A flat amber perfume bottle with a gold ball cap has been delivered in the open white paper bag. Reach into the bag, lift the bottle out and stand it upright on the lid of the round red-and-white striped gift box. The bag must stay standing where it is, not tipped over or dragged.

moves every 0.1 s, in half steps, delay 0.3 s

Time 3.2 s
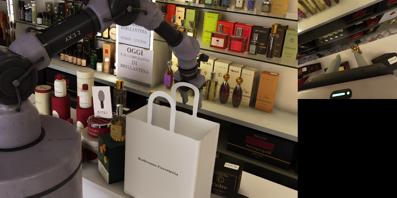C522 R551639570523591535576506435051e480537502

R512530493
hold
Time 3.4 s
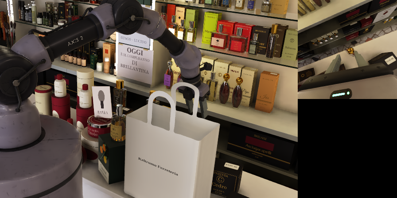C522 R556647567527591532572503430051e483543503

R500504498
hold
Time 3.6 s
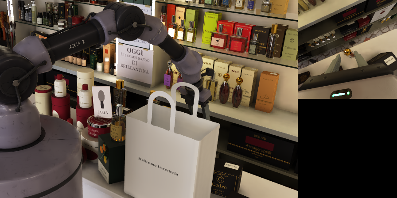C522 R559651566529591530570501429051e484548504

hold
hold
